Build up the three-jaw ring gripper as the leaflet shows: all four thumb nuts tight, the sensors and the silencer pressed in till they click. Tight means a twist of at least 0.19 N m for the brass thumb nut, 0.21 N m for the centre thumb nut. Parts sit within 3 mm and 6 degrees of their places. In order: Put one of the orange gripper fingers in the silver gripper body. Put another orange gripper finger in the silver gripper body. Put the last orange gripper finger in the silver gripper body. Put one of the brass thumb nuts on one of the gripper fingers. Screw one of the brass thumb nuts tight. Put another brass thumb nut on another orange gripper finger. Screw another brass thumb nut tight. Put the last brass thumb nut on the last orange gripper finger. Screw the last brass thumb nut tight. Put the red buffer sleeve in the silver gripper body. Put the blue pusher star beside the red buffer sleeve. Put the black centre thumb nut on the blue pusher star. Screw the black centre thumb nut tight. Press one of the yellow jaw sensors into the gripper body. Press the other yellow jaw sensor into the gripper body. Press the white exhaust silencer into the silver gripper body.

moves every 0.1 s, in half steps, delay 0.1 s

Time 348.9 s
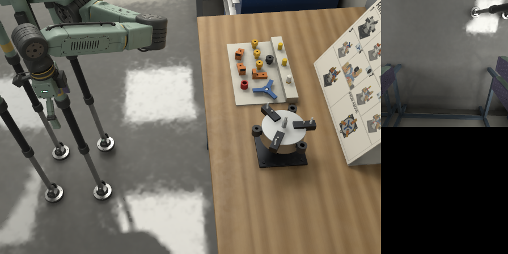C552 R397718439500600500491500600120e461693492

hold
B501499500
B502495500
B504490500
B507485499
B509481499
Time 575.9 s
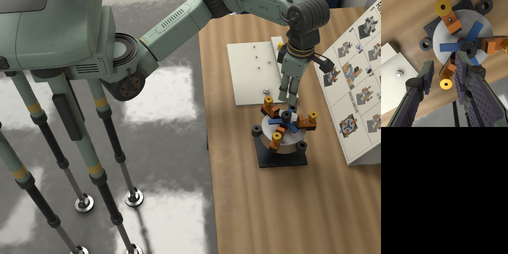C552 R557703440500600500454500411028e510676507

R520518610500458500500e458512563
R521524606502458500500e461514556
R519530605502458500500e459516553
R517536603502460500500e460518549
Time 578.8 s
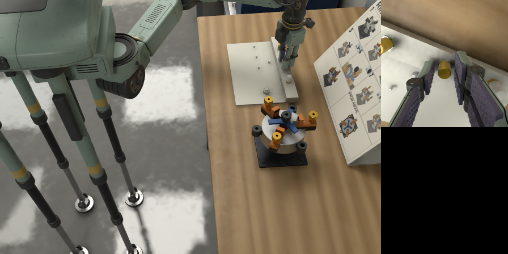C552 R568741509500600500544500410024e484691539

hold
hold
hold
hold
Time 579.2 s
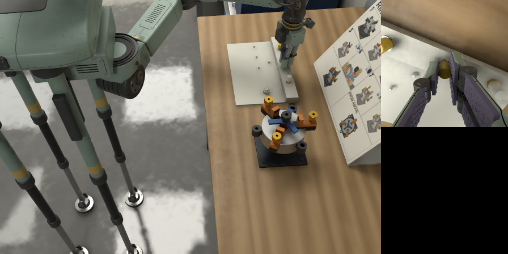C552 R568741509500600500544500410014e484691539

hold
hold
R500482500
R500464500
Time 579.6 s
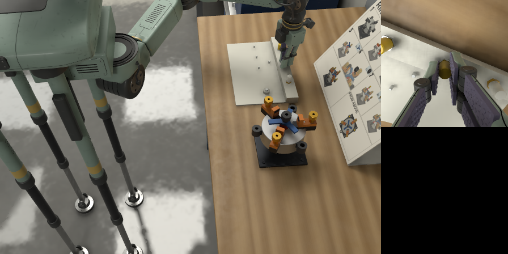C552 R568741509500600500544500410013e483691539

R498436498500498500500
R498420489500494500500e505458485
R496412465500488500500e508448477
R496418436500482500500e516448470
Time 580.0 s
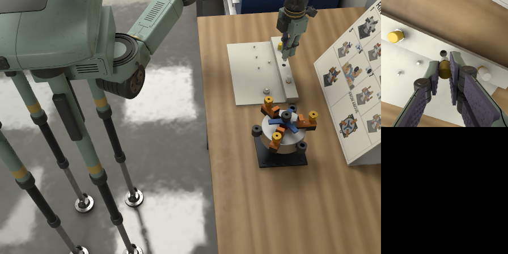C552 R568727508500600500547500412013e484686537

R494434415502480500500e523456466
R492442403500478500500e527460462
R490448400500480500500e528464460
R491448399500480500500e529462457
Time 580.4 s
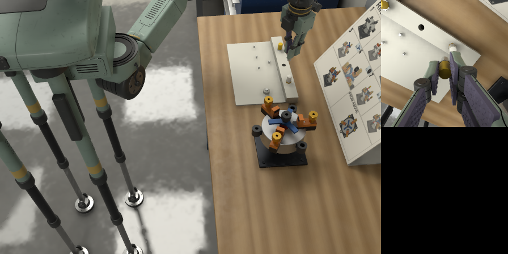C552 R567713490500600501559500419013e488676530

R493450399500480500500e529462453
R493452399498480502500e528462448
R491458397498480502500e529466444
R489466394500480500500e536484448
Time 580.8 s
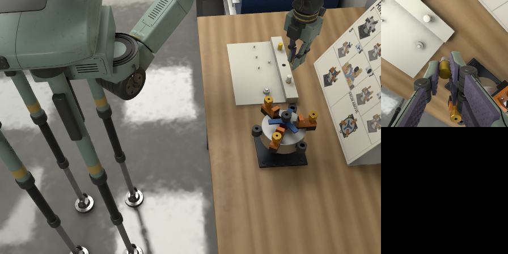C552 R565703469500600500570500428013e494668521

R491486395500480498500e544504451
R491510399498480500500e541508455
R495548432498482500500e526516479
R497572463500484500500e516524501
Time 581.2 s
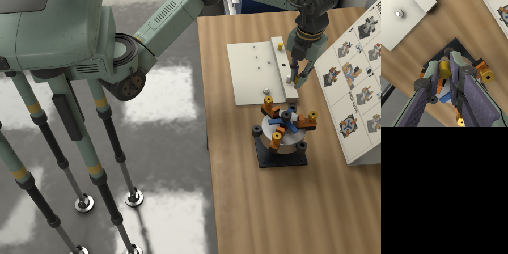C552 R563702448500600501579501439013e502667510

R499574486e510528512
R501554496e504522513
R500528502498500500500
R500510502
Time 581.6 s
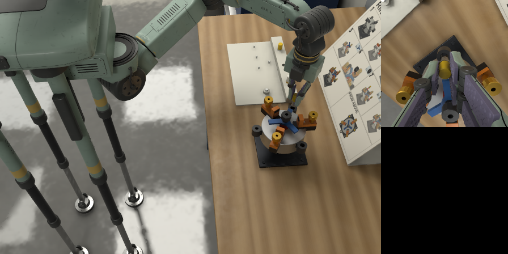C552 R563715445500600501583501444013e505671511

hold
hold
R500508500500498500500
R498516500500496500500
R498524500500496500500
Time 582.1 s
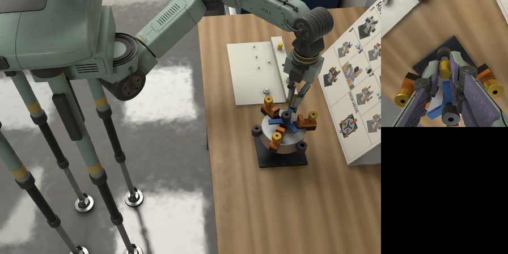C552 R563716445500600500583500444013e505672512

R500524500
R500524500
R500518500
R500510500
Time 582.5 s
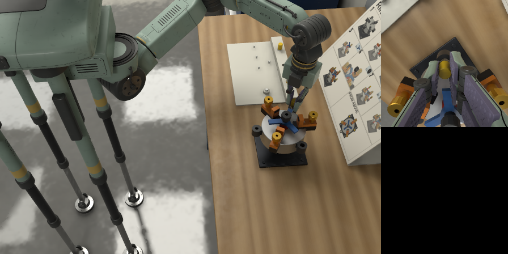C552 R563721445500600500584500445013e505675513

hold
hold
R500508500e498496500
R500514500
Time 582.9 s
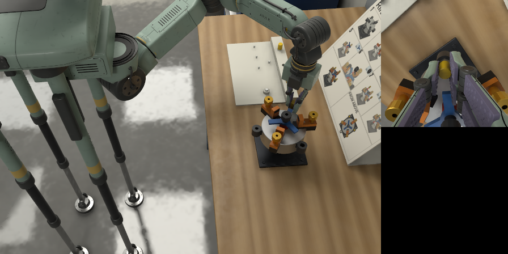C552 R563722445500600500584500445013e505675513

R500518500
R500522500
hold
hold
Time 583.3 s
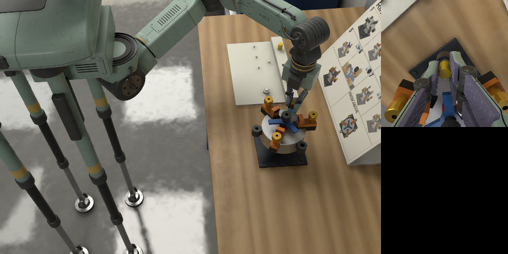C552 R563722445501600500584499446013e505675513

R500516500
R500510500
R500506500
R500500500
R500498500
R500496500
hold
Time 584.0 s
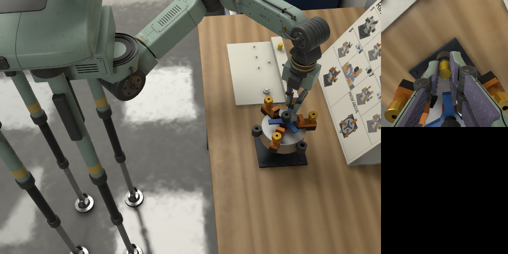C552 R563722445500600500584500445013e505675513

hold
R500500500
R500502500
R500504500
hold
hold
R500504500500500500510
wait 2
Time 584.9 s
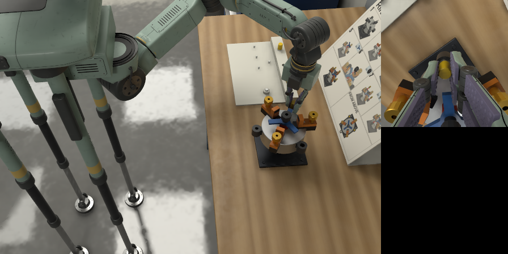C552 R563723445501600500584500446017e505675513

hold
R500492500
R500478500
R500454500e494476489
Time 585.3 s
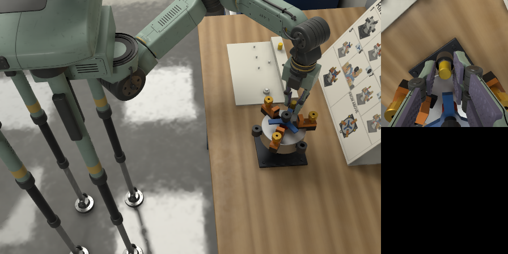C552 R563722445500600500584500445023e505675513

R500432502e490466486
R502428523500500500504e485468495
R503440558e477480516
R506466589e469496537
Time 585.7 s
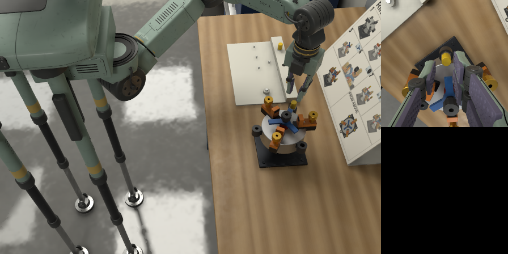C552 R563709448500600500584500445025e503670511

R505492601500502500500e464508548
R506514607e463518554
R507526605e466522551
R507530605e467524547
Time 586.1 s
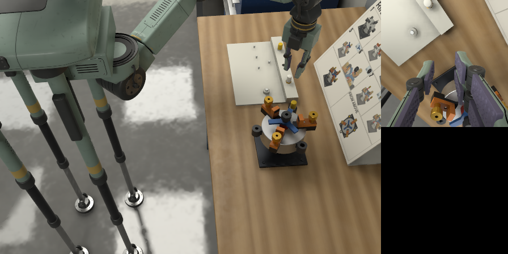C552 R564708469500600500583499445027e496671521

R507532603e468526543
R507532603502502500500e468528541
R507534603e471524535
R507534603e469524533
